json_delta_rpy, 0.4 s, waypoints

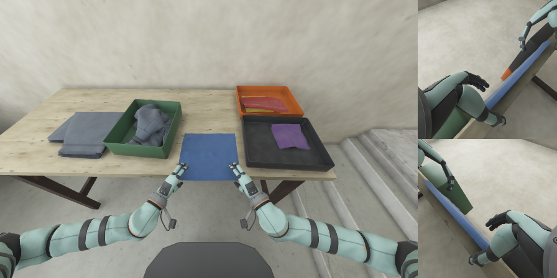R 411 -99 807, 69 33 -64, 58 28 77, 66, tips 12 0 104, 18 79 105, 3 78 105. L 410 101 805, 69 -34 -64, -58 29 -76, 66, tips 12 0 105, 18 -78 105, 3 -78 105. Base. Head 0 40. Camera 166 0 1323, 64 0 -77, 0 -100 0

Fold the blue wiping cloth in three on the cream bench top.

{"right": {"position": {"x": 6.9, "y": -0.8, "z": 15.4}, "rotation": {"roll": -0.1, "pitch": 0.1, "yaw": -0.1}, "grip": 0.81, "thumb": {"thumb_x": 0.1, "thumb_y": 0.1, "thumb_z": 0.0}, "index": {"index_x": 0.0, "index_y": 0.1, "index_z": 0.0}, "middle": {"middle_x": 0.0, "middle_y": 0.1, "middle_z": 0.0}}, "left": {"position": {"x": 7.9, "y": 0.0, "z": 16.1}, "rotation": {"roll": 0.1, "pitch": 0.0, "yaw": 0.1}, "thumb": {"thumb_x": 0.1, "thumb_y": -0.1, "thumb_z": 0.0}, "index": {"index_x": -0.3, "index_y": -0.4, "index_z": -0.1}, "middle": {"middle_x": 0.0, "middle_y": -0.4, "middle_z": 0.0}}}
